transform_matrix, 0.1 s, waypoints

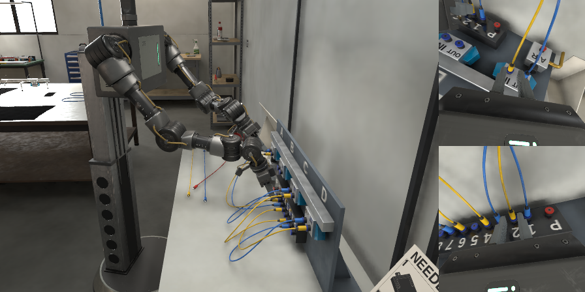R 686 -211 89, 39 10 -91, -23 97 0, 24. L 634 -18 202, 65 -8 -75, -23 93 -30, 24. Base. Camera 720 -1352 731, -19 91 -37, 98 21 0
right matrix: -0.889 -0.235 0.393 0.686 -0.214 0.972 0.096 -0.211 -0.404 0.001 -0.915 0.089; gripper: 0.024
left matrix: -0.719 -0.233 0.655 0.634 -0.369 0.926 -0.076 -0.018 -0.589 -0.296 -0.752 0.202; gripper: 0.024
base: 0.000 0.000 0.000

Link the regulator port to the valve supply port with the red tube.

right matrix: -0.852 -0.047 0.521 0.636 -0.042 0.999 0.022 -0.199 -0.521 -0.003 -0.853 0.150
left matrix: -0.716 -0.235 0.657 0.595 -0.374 0.924 -0.077 0.037 -0.589 -0.301 -0.750 0.228
